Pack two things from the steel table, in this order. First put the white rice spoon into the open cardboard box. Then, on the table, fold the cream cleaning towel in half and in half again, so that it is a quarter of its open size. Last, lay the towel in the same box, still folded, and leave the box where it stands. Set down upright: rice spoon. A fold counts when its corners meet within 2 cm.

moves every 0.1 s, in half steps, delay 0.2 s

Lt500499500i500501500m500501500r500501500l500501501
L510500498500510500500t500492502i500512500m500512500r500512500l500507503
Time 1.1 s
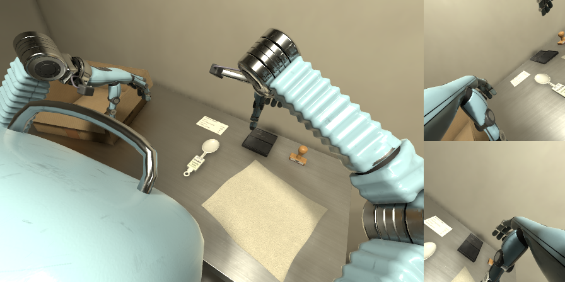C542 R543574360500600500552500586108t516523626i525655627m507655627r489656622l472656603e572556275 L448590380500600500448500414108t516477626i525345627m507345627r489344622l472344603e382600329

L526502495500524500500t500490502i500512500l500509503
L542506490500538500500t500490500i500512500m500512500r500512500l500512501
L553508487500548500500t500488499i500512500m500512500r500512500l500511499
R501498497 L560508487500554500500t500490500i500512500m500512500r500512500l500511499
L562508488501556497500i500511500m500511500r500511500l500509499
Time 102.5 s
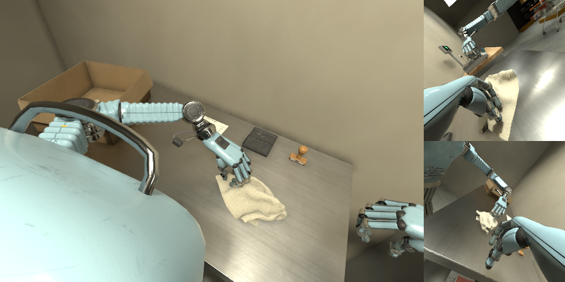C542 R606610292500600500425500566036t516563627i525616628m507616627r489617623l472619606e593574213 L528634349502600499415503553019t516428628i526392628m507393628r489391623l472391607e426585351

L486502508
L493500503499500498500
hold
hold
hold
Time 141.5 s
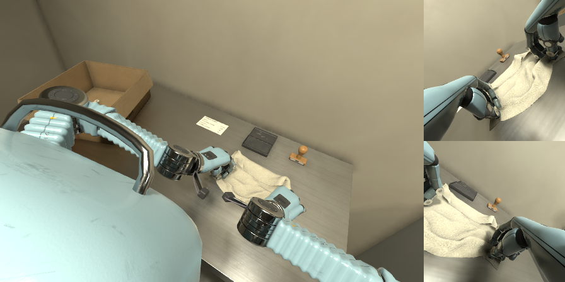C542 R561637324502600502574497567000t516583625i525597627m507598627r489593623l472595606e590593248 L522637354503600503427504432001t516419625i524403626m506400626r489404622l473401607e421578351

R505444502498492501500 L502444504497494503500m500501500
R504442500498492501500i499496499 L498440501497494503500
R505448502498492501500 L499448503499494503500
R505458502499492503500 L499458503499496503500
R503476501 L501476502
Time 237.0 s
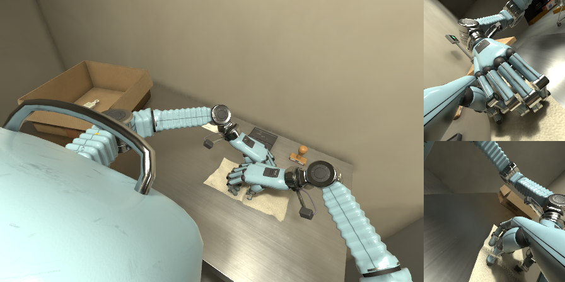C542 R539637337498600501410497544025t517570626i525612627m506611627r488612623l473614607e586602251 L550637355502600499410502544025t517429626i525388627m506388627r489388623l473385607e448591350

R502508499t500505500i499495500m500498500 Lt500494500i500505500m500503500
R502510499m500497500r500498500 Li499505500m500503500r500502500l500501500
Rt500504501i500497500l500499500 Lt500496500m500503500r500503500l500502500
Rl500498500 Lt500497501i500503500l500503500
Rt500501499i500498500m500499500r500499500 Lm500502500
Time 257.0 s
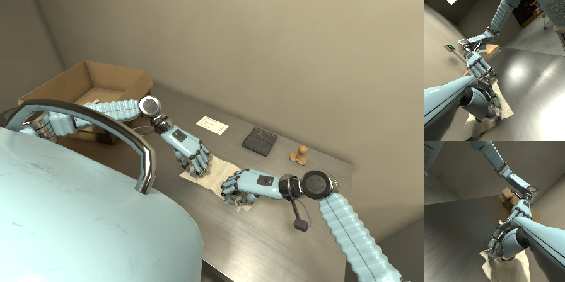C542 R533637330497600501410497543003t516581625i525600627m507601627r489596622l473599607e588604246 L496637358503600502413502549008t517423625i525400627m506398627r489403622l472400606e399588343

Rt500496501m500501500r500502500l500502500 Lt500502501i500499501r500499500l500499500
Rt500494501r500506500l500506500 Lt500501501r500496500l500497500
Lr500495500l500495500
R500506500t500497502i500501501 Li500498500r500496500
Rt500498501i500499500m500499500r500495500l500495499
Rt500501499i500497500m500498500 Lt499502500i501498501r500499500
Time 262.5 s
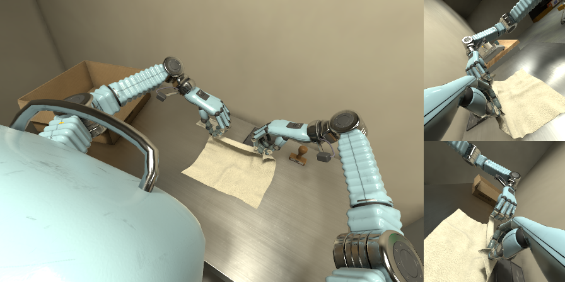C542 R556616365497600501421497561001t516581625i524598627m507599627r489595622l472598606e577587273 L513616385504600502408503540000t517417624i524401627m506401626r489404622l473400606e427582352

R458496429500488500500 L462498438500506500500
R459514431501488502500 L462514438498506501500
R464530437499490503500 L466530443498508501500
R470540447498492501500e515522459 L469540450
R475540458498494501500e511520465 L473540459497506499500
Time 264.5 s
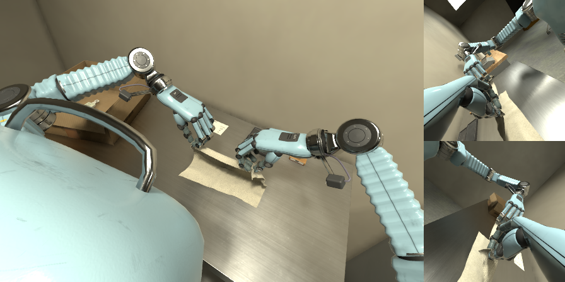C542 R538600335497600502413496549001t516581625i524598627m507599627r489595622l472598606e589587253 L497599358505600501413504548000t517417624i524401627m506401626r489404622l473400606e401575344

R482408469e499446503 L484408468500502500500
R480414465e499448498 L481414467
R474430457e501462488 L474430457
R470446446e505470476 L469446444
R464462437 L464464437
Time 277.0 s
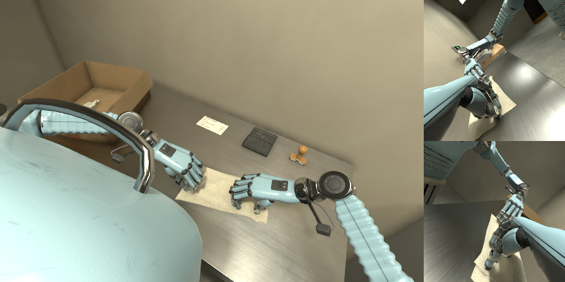C542 R541636325496600502406496534038t516562628i524616628m507617628r488618622l472620606e588604244 L492636341508600501408507538000t517417624i524401627m506401626r489404622l473400606e386581335

Rt500498499
Rt500495499i500499500
Rt499492500
R499500498t499491500
R499492498t499490500
R501486497500504500500t499499500m500499500r500494500l500494500
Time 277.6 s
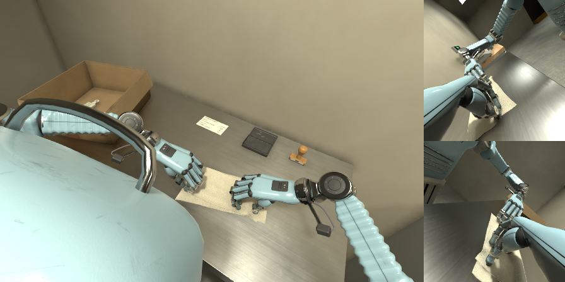C542 R542637325496600502406496534034t517567626i525618627m507617628r488618622l472620606e588604243 L492636341508600501408507538000t517417624i524401627m506401626r489404622l473400606e386581335

R504486489499514498500t499505499i499498499
R504494483498522496500t500508499i499497499m500498499
R502500484501522497500t500503501i500495500m500495499r500496500l500496500
R501502488499514498500t500501503i500495501m500495500
R500500496500506500500i500495500m500495500
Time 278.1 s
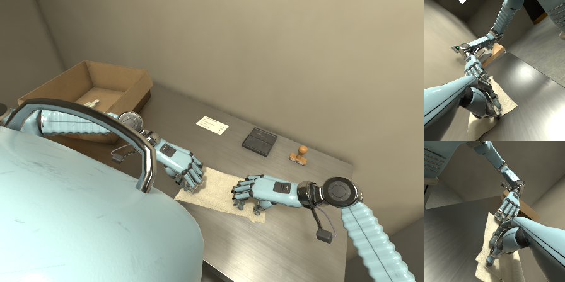C542 R542635323498600501410498544028t516570626i524615627m507615627r488612622l472614606e590602238 L492636341508600501408507538000t517417624i524401626m506401626r489404622l473400606e386581335

Rt500500501i500499500m500500501
Ri500498500m500497500
hold
hold
R500500500
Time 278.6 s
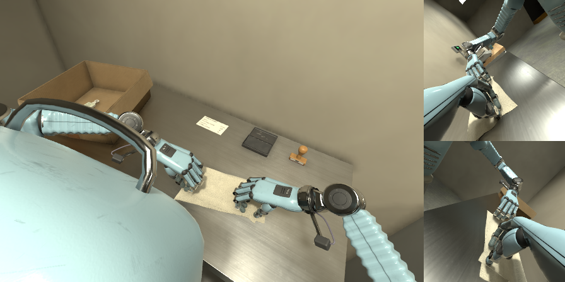C542 R542635322499600501413498548022t516571629i525609627m507610627r489609622l472612606e591601234 L492636341508600501408507538000t517417624i524401626m506401626r489404622l473400606e386581335

R500506500
R499514498
R499514498
R500510500
Rt500499500
R502508499
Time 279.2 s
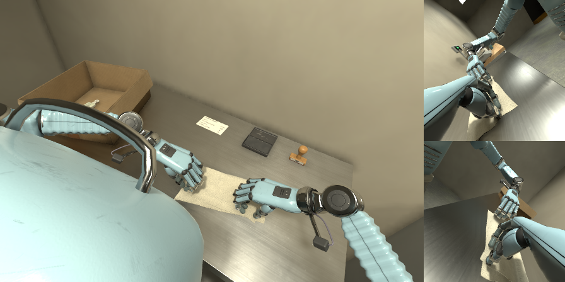C542 R542636322499600502413498548021t516571629i524608627m507608627r489609622l472612606e591602234 L492636341508600501408507538000t517417624i524401626m506401626r489404622l473400606e386581335

hold
R502506499
Rt500498500
R500506500t500499499i500498500m500498500r500498500l500498500
Rt500501500i500499500m500499500r500494500l500494500
R497506499t500502500i500499500
R496506502i500499500m500499500l500497500
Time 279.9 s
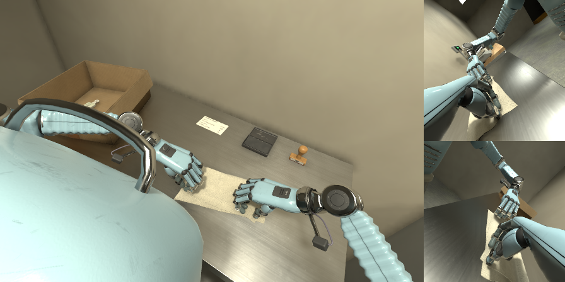C542 R542637322499600501413498548020t516571628i524607627m507607627r489608622l472610606e590602235 L492636341508600501408507538000t517417624i524401626m506401626r489404622l473400606e386581335

R495508502t500503498i500496500m500495500r500498500l500498500
R495508502i500495500l500499500
R494508501i500495500m500495500r500497500l500497500
R496506500i500495500m500497500
R496506502t500502500i501500500m499500500r500496500l500496500
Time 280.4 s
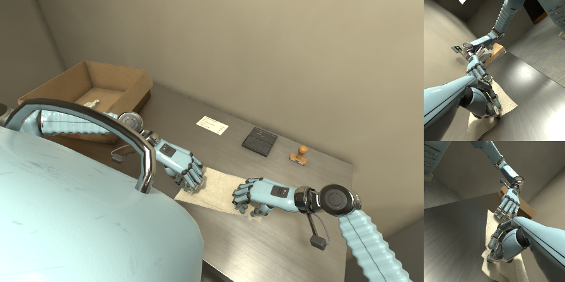C542 R541637322499600502413498549012t516575626i525603627m507602627r489602622l472605606e590603235 L492636341508600501408507538000t517417624i524401626m506401626r489404622l473400606e386581335

Rt501505499i500499500m500499500r500496500l500496500
R499508498t501508498i499497499m500498500
R499508498t501508498i499496499
Rr500499500l500499500
Ri500497500m500498500r500499500
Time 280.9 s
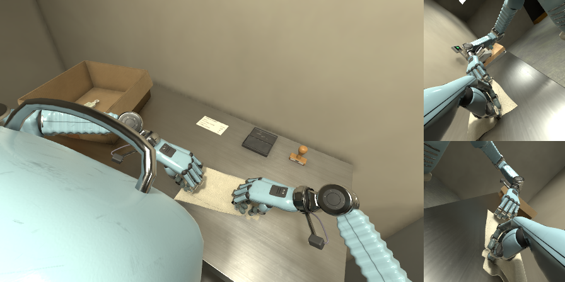C542 R541637323499600502413498548003t517580625i524600626m506600627r489597622l472600606e590603236 L492636341508600501408507538000t517417624i524401626m506401626r489404622l473400606e386581335

R499508498
hold
hold
R501510497
hold
hold
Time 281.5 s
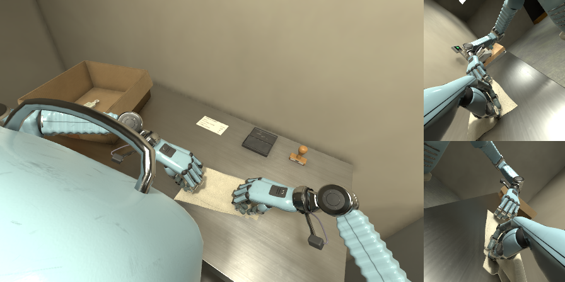C542 R541637323498600502413498548000t517582625i524598626m506598627r489596622l472599606e590603236 L492636341508600501408507538000t517417624i524401626m506401626r489404622l473400606e386581335

R503492501497498499500 L502486505501500502500
R502476505498496501500 L504472509502502504500
R501462508499496503500 L504466509502504504500
R503460507498496501500 L503466507
R503462507500496500500 L503470507501502502500
R502468505500496500500 L503474507502502504500
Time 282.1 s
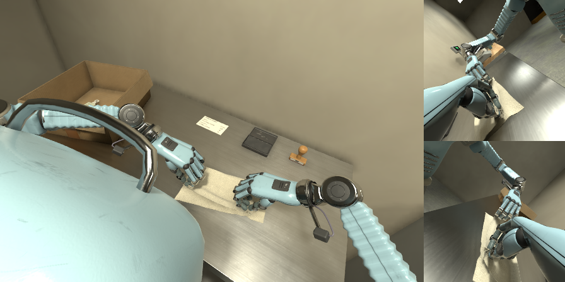C542 R541631324498600501411498546000t517583625i524598627m506597627r489596622l472599606e590601238 L493630343506600501408505540000t517417624i524401626m506401626r489404622l473400606e388580336

R501480502 L502484504501502502500
hold
R500500500
hold
hold
hold
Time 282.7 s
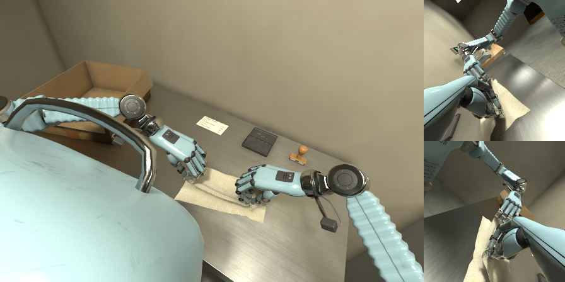C542 R542626325498600500410498544000t517583625i524598627m506597627r489596622l472599606e590599241 L493625344505600502409504541000t517417624i524401626m506401626r489404622l473400606e389578337

R499500498 L499502498
hold
R499500498
hold
hold
hold
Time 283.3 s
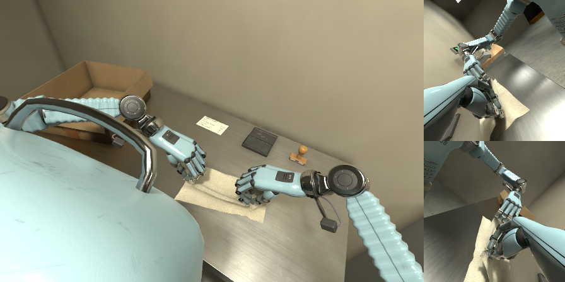C542 R541626325498600500410498544000t517583625i524598627m506597627r489596622l472599606e590599241 L493626344505600502409504541000t517417624i524401626m506401626r489404622l473400606e389578337

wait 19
R500472500501500502500 L501472502500502500500
R500442500 L501442506
R500420500 L501418508500504500500
R497406499502502499500e506452513 L501408508e514470507
R494402496e505448511 L500402504500504500500e514466507
R489402490501502502500e502452510 L496402500500504500500e513468505
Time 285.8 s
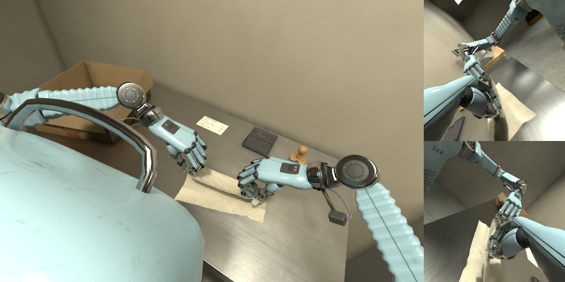C542 R541612325497600501411497545000t517583624i524597627m506597627r489596622l472599606e591591243 L494612346505600502410504543000t517417624i524401626m506401626r489404622l473400606e391573338

R486404484e501454508 L490404493500504500500
R485406480e500452509 L488406488
R482406479500502500500e498450510 L487406486500502500500
R481406476e497450503 L486408484500504500500
R477418468l500499500 L481418478
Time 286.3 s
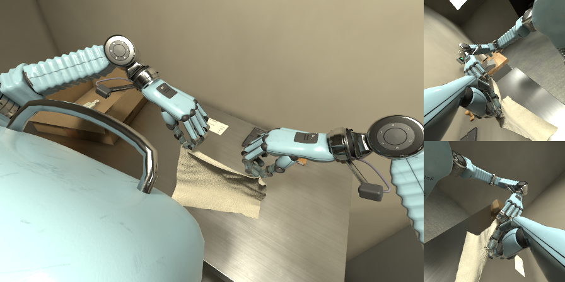C542 R539589322497600502411496546000t517584624i524597627m506597627r489596622l472599606e591580245 L492589345505600502411504546000t517417624i524401626m506401626r489404622l473400606e393567338

R473434464500502500500t499491502i501497501m500496501r500495500l500495500 L478432470498502501500
R481464476r500498500l500498500 L485464480
R494488492i500497501m500497500 L495490493500502500500
Rt500498501
hold
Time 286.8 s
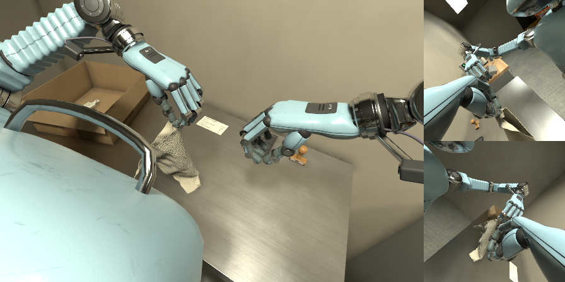C542 R533569315497600502412497548001t516577626i525595627m506594628r489593622l472596606e591570245 L487569339505600501412504547000t517417624i524401626m506401626r489404622l473400606e394561337

R499500498
Rt500498500i500499499
Rt500500499i500497498m500499499
Rt500501500i500501500m500499500
Ri500501501m500500501
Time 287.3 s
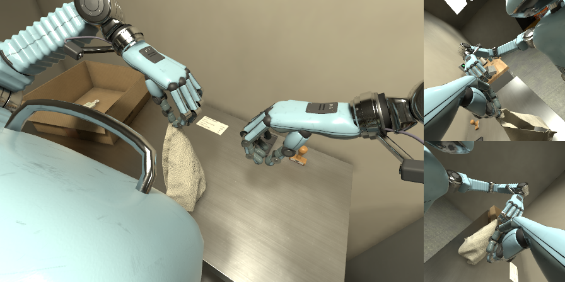C542 R533569315497600502412496548002t516575627i525593628m506594627r489594622l472597606e591570245 L487569339505600501412504548000t517417624i524401626m506401626r489404622l473400606e394561337

Rm500500501
hold
hold
Rt500496501
Rt500498500i500498499m500499499
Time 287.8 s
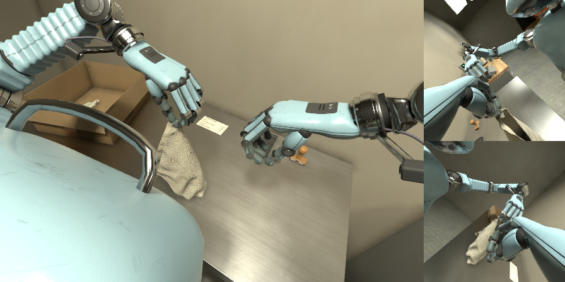C542 R533570315497600502412496548001t516576627i525593628m506593628r489594622l472597606e591570245 L487569339505600501412504548000t517417624i524401626m506401626r489404622l473400606e394561337

Rt500502499i499497499m500498499
Rt501505498i499496499m500498499
Rt500499499i500502500m500501500
Rt500499500
hold
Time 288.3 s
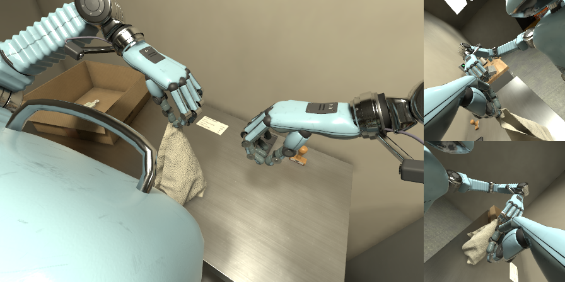C542 R533570315497600502412496548000t516576626i524590627m506591627r489594622l472597606e591570245 L487569339505600501412504548000t517417624i524401626m506401626r489404622l473400606e394561337

hold
hold
hold
Rt500497501
Rt500499500i500499500m500499500
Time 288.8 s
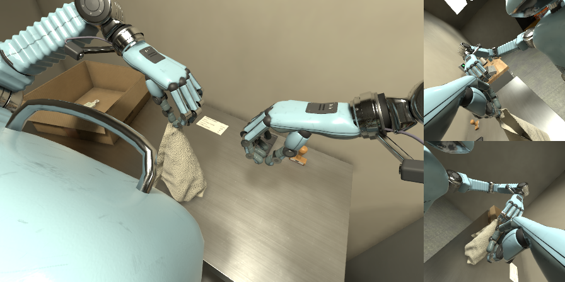C542 R533569315497600502412496548001t516575626i524593627m506593627r489594622l472597606e591570245 L487569339505600501412504548000t517417624i524401626m506401626r489404622l473400606e394561337

Rt500503498i499497499m500498499
Rt500505498i499496499
Rt500503498
hold
Rt501502499
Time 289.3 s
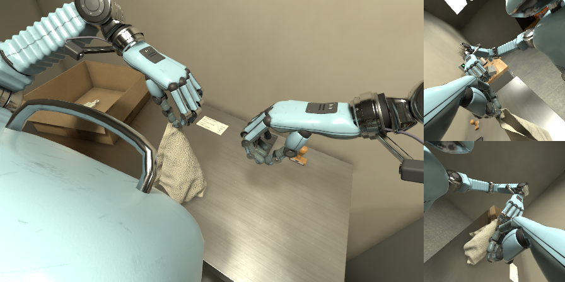C542 R533569315497600502412496548000t516577625i524590626m506591626r489594622l472597606e591570245 L487569339505600501412504548000t517417624i524401626m506401626r489404622l473400606e394561337

hold
hold
Rt500497501i501501501m500501501
Rt500495502i501502501
Rt500496501
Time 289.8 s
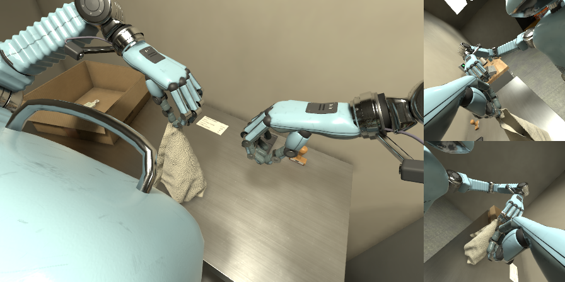C542 R533570315497600502412496548000t517578624i524590626m506591626r489594622l472597606e591570245 L487569339505600501412504548000t517417624i524401626m506401626r489404622l473400606e394561337

Rt500501500i500499500
Rt500501501i500502500m500501500
hold
Rm500501500
hold
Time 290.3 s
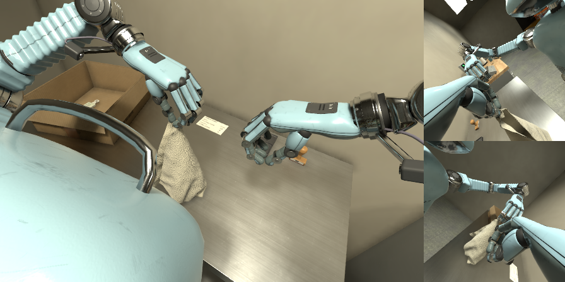C542 R533569315497600502412496548000t517575626i525591627m506592627r489594622l472597606e591570245 L487569339505600501412504548000t517417624i524401626m506401626r489404622l473400606e394561337

hold
Rt500496501
Rt500499500i500499500m500499500
Rt500503499i499497499m500498499
Rt500506498i499496499
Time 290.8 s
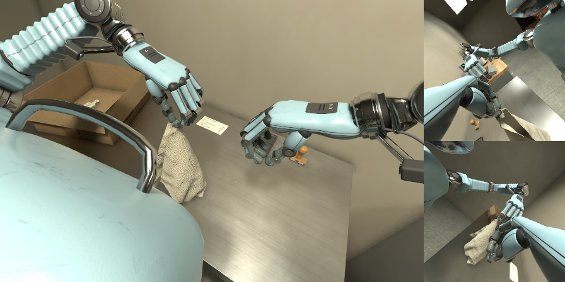C542 R533570315497600502412496548002t517574627i525593627m506593627r489594622l472597606e591570245 L487569339505600501412504548000t517417624i524401626m506401626r489404622l473400606e394561337

Rt500504497
hold
hold
hold
hold
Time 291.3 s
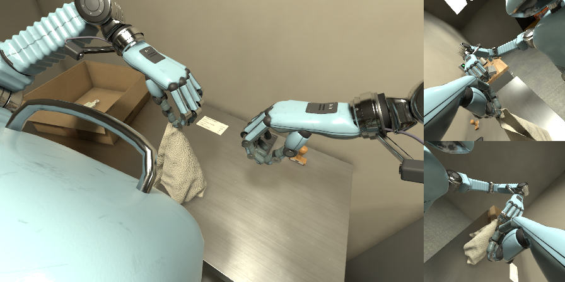C542 R533569315497600502412496548000t517578624i524590626m506591626r489594622l472597606e591570245 L487569339505600501412504548000t517417624i524401626m506401626r489404622l473400606e394561337

hold
hold
hold
hold
hold
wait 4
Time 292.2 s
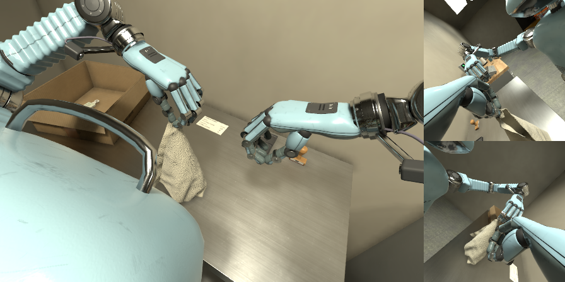C542 R533570315497600502412496548000t516578624i524590626m506591626r489594622l472597606e591570245 L487569339505600501412504548000t517417624i524401626m506401626r489404622l473400606e394561337

hold
hold
hold
R517506488500504500500 L504480498500498500500
R536514478500510500500t500499503i501505501m500506501r500505500l500505500 L509460496500494500500
